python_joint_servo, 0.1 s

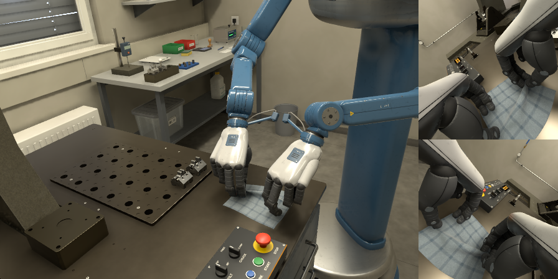R joints 36 4 -79 76 27 -45 21, 556 273 6, -4 5 -100, 57 82 1, 0, tips 24 65 171, 33 82 176, 8 78 173, -14 58 87, -30 57 78. L joints -26 12 3 116 -9 -57 41, 465 376 9, 5 -4 -100, -86 -51 -2, 36, tips 21 -38 176, 34 -94 178, 9 -95 178, -14 -57 94, -30 -56 84. Torso joints 684. Camera 784 1075 612, -15 -88 -45, -98 21 -7
right.servo_j([0.631, 0.063, -1.380, 1.330, 0.471, -0.792, 0.367])
right.gripper.move(0.000)
right.move_thumb(0.024, 0.065, 0.171)
right.move_index(0.033, 0.082, 0.176)
right.move_middle(0.008, 0.078, 0.173)
right.move_ring(-0.014, 0.058, 0.087)
right.move_little(-0.030, 0.057, 0.078)
left.servo_j([-0.456, 0.212, 0.051, 2.033, -0.152, -1.002, 0.710])
left.gripper.move(0.036)
left.move_thumb(0.021, -0.038, 0.176)
left.move_index(0.034, -0.094, 0.178)
left.move_middle(0.009, -0.095, 0.178)
left.move_ring(-0.014, -0.057, 0.094)
left.move_little(-0.030, -0.056, 0.084)
torso.move(0.684)

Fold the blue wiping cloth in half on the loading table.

right.servo_j([0.630, 0.062, -1.380, 1.328, 0.471, -0.791, 0.366])
right.move_thumb(0.026, 0.085, 0.161)
right.move_index(0.030, 0.067, 0.171)
right.move_middle(0.008, 0.068, 0.169)
right.move_ring(-0.014, 0.059, 0.083)
right.move_little(-0.030, 0.058, 0.075)
left.servo_j([-0.456, 0.213, 0.051, 2.028, -0.147, -1.001, 0.710])
left.gripper.move(0.037)
left.move_thumb(0.021, -0.037, 0.176)
left.move_index(0.034, -0.095, 0.178)
left.move_middle(0.009, -0.097, 0.178)
left.move_ring(-0.014, -0.058, 0.094)
left.move_little(-0.030, -0.055, 0.085)
